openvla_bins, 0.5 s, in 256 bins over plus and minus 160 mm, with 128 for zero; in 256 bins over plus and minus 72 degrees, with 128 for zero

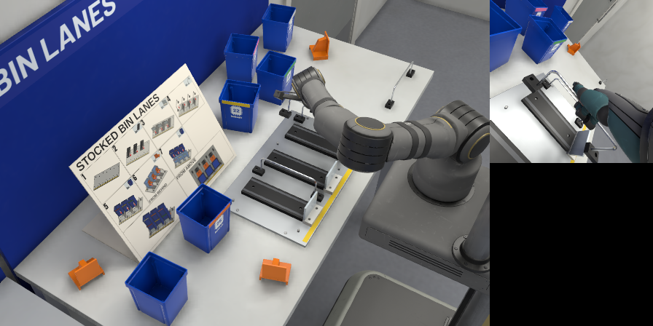R 183 -109 1505, -1 75 66, 48 -58 66, 0, tips 46 84 66, 19 41 50, 4 38 46. Base. Camera 1159, -1 -68 -74

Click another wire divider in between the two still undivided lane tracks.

121 158 141 128 128 128 0 128 128 128 128 128 127 128 128 128 128 128 128
